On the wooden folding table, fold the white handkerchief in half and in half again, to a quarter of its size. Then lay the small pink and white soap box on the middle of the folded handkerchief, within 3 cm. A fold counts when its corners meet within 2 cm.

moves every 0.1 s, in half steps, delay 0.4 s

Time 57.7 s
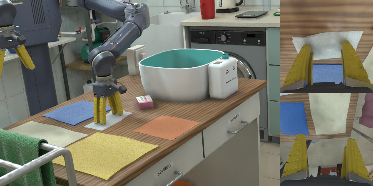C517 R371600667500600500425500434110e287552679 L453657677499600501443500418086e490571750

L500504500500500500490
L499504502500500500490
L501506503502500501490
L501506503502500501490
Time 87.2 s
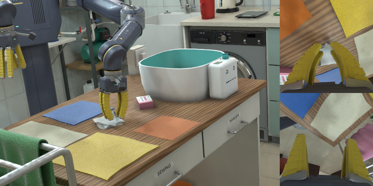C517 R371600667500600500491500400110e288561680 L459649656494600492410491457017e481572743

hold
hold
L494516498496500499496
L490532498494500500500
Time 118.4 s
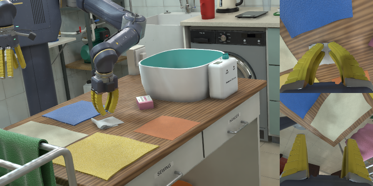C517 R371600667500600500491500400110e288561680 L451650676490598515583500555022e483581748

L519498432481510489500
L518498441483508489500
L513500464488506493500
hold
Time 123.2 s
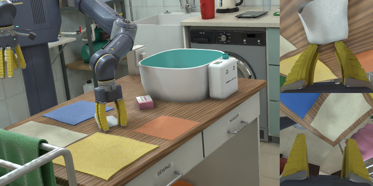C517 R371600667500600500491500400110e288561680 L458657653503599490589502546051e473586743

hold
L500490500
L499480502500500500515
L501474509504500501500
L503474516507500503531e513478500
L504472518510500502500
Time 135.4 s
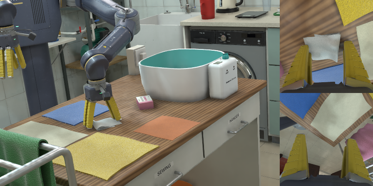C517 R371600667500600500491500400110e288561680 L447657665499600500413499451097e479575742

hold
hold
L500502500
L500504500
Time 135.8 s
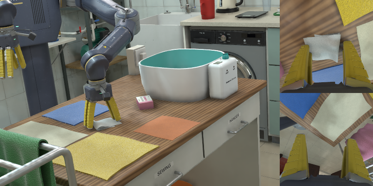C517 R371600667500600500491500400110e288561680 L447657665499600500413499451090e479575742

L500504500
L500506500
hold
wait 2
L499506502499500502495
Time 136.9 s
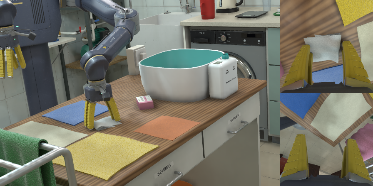C517 R371600667500600500491500400110e288561680 L447658665500600500413500451088e478575742

L496506500
L496504500499500504492
hold
hold
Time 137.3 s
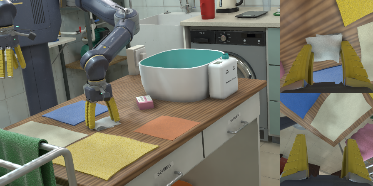C517 R371600667500600500491500400110e288561680 L448657665501600500413501451083e478575742

hold
L497506501499500502496
hold
L496504499499500502494
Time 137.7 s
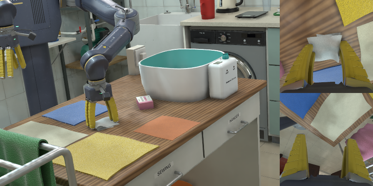C517 R371600667500600500491500400110e288561680 L447657665500600500413500451076e478575742

hold
hold
hold
L497504501499500502495
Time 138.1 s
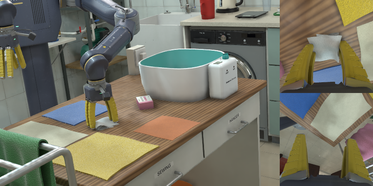C517 R371600667500600500491500400110e288561680 L447657665500600500413500451068e478575742

hold
hold
hold
hold
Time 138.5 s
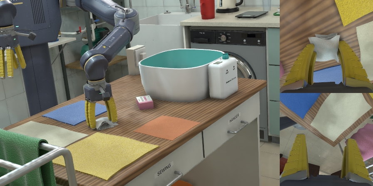C517 R371600667500600500491500400110e288561680 L447657665500600500413500451064e478575742

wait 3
L496504499499500502495
L494504498499500502490
L494504498499500502490
L494504498
L493504497
L493504497500500500495
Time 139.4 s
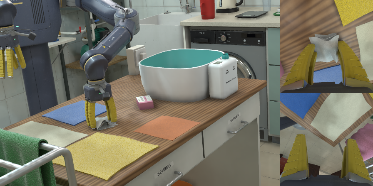C517 R371600667500600500491500400110e288561680 L447657665500600500413500451064e478575742

hold
hold
hold
L497504501499500502506
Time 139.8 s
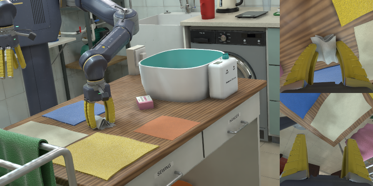C517 R371600667500600500491500400110e288561680 L446657664500600500413500451053e477575741

hold
hold
hold
hold
hold
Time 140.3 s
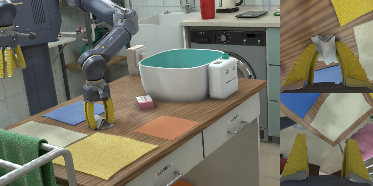C517 R371600667500600500491500400110e288561680 L446657664500600500413500451052e477575741

L498504499499500502504
L496504499
L494504498499500502504
L493504497
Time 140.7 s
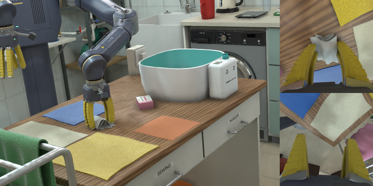C517 R371600667500600500491500400110e288561680 L446657664500600500413500451059e477575741

L493504497500500500504
L493504497
L494502498499500502504
L493502497
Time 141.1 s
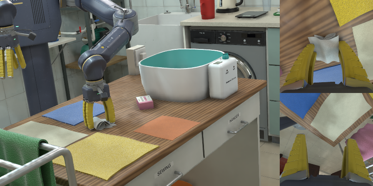C517 R371600667500600500491500400110e288561680 L445657664500600499413499451069e477575741

L494502498499500502504
L493504497
L495504496500500500504
L493504497
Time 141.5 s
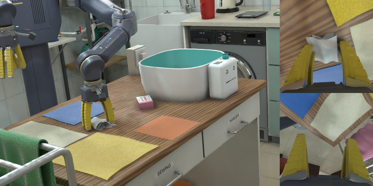C517 R371600667500600500491500400110e288561680 L444657663499600499413499451079e476575740

L493504497499500502500
L493504497
L494504498
hold
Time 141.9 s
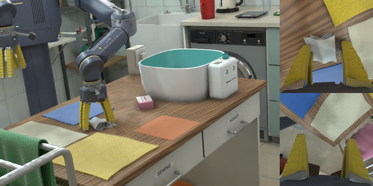C517 R371600667500600500491500400110e288561680 L442657662500600499413499451088e474576739

hold
hold
L498496499e503492499
L497488501
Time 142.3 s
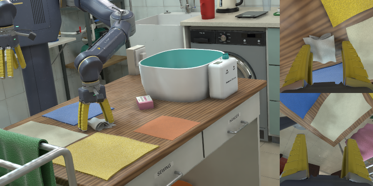C517 R371600667500600500491500400110e288561680 L441657662499600499413499451089e474576739

L503474503
L512462507
L523458502
L529462498
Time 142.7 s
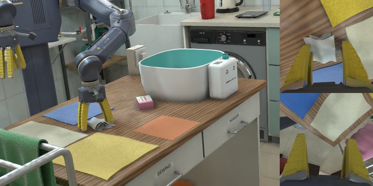C517 R371600667500600500491500400110e288561680 L441656662499600499413499451088e474574739

L537470488503500499500
L543480482
L544488478
L541490481501500498500
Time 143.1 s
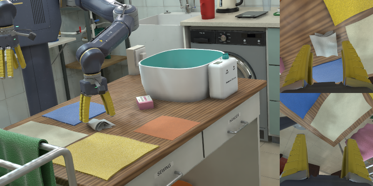C517 R371600667500600500491500400110e288561680 L445648662499600499413498451088e479569741

L526492488
hold
hold
hold
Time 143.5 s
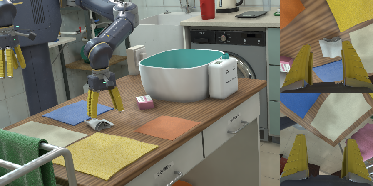C517 R372600667500600500491500400110e288561680 L454645658499600500413500451088e478568740

L496502500500516500495
L490502503500532500490
L486502503500538500500
L485502505500538500486
L485502505500538500500
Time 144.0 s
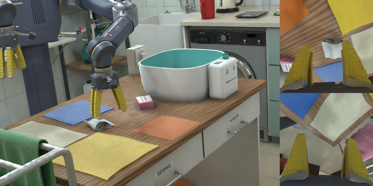C517 R371600667500600500491500400110e288561680 L455644658500600500412500452088e477568739

L488502504500538500481
L488502504500538500500
L486502503500538500480
L488502504500538500500
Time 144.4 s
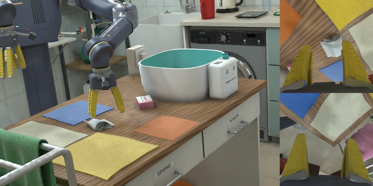C517 R371600667500600500491500400110e288561680 L453645659500600500402500478088e477569740

L488502504500538500494
L488502504500538500500
L486502503500538500495
L485502505500538500500
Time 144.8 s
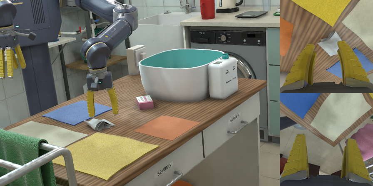C517 R371600667500600500491500400110e288561680 L450645659500600500400500506065e477571740

L487502506500538500494
L488502504500538500500
L489502502500538500495
L486500503500538500500
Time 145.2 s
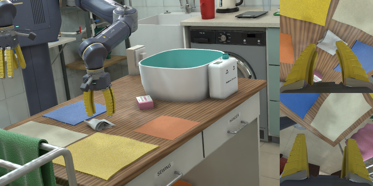C517 R371600667500600500491500400110e288561680 L447646660500600500406500534056e477573740

L488502504500538500494e498500499
L488502504500538500500
L488504504500536500500
L490510503500528500500
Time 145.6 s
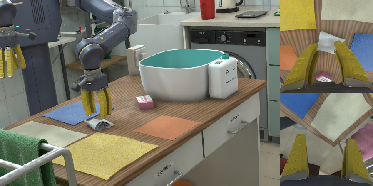C517 R371600667500600500491500400110e288561680 L444646661500600500420500559047e476574740

L495516502500518500500
L496520500
L494520498500502500497
L493518495
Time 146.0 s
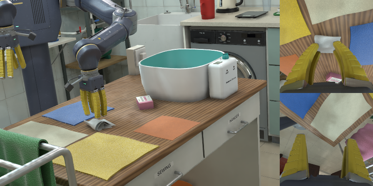C517 R371600667500600500491500400110e288561680 L442647662500600500438500579042e476575740

L493516495
L491514495
L491514495
L492512493
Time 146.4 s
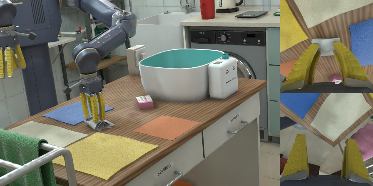C517 R371600667500600500491500400110e288561680 L441651662500600500443500582042e474578740

L492508493
L489504494
L493502495
hold
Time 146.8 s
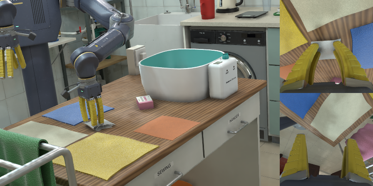C517 R371600667500600500491500400110e288561680 L439654661500600500443500582041e471579739

L500500500
hold
hold
L497502497
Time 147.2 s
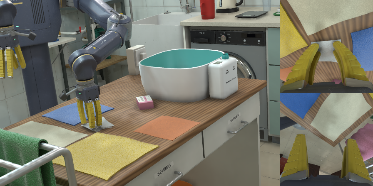C517 R371600667500600500491500400110e288561680 L437655659500600500443500582040e470580738

L495504496
L495506496
L498508499
L498510499
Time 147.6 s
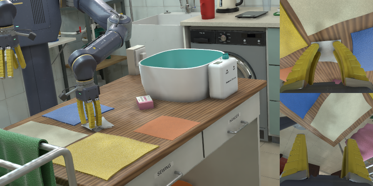C517 R371600667500600500491500400110e288561680 L437655659500600500443500582040e469580738

L500510500
L500506500
hold
hold
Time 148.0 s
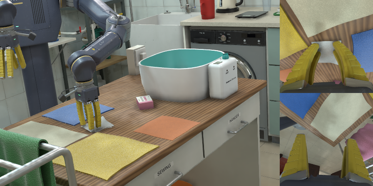C517 R371600667500600500491500400110e288561680 L437656659500600500443500582040e468581737

L500496500
L500486500
L502474501
L504466500500502500503
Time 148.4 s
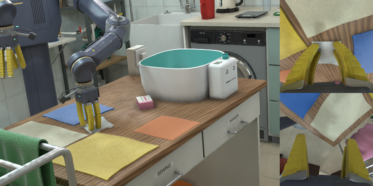C517 R371600667500600500491500400110e288561680 L436657659500600500443500582040e468581737

L504474500500514500500
L504488500500526500506
L506496500500534500500
L506498500502538501510
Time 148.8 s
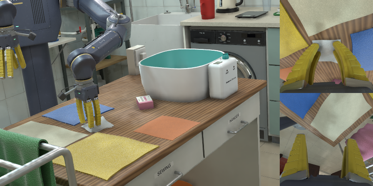C517 R371600667500600500491500400110e288561680 L437652659500600500443500582040e470578737

L504500501502538501500
L504502501500538500500
L506502500498538499500
L509500499500538500506
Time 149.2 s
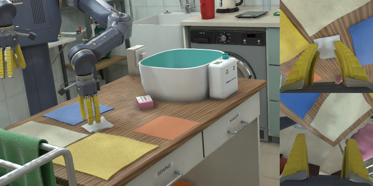C517 R371600667500600500491500400110e288561680 L438650659500600500464500593051e470578738

L506500500500538500500
L506500500500538500503
L506502500500538500500
L506502500500538500503
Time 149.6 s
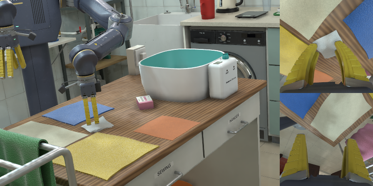C517 R371600667500600500491500400110e288561680 L439650659500600500492500600058e471579738

L506502500500538500500
L506500500500538500503
L506500500500538500500
L506502500500538500503
